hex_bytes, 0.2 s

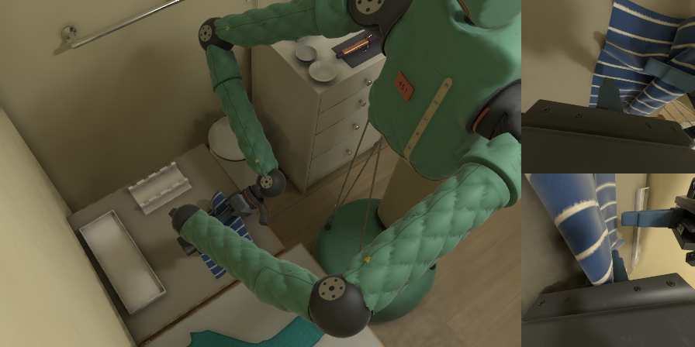R -122 1398 681, -76 50 -41, -34 -85 -39, 15. L -152 1388 604, 13 99 8, 81 -15 57, 0. Base. Camera 2224, 0 85 53, 100 0 0

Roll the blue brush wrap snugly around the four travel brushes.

800800800800800800E258A781886A7CC7E9847FFF800800800
